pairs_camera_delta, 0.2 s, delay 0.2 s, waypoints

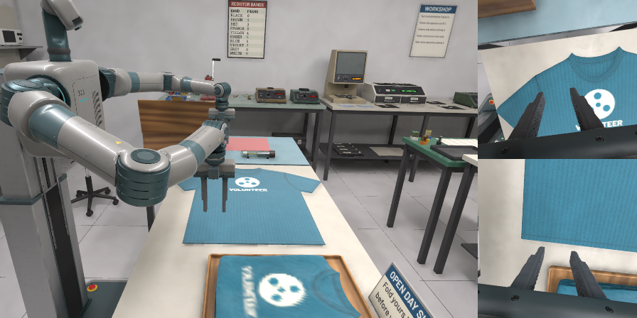R -80 161 1021, -2 93 36, 100 2 1, 50. L -90 -93 1584, -3 94 35, 100 1 5, 50. Base. Camera 651, 3 -94 -35

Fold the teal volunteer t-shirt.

R: position x=-3 y=+2 z=+2 rotation rx=-0.2 ry=-1.1 rz=+0.0 | L: position x=+0 y=+2 z=+3 rotation rx=+0.2 ry=+1.2 rz=+0.6 | base forward=+0 left=+0 turn_left=+0.0
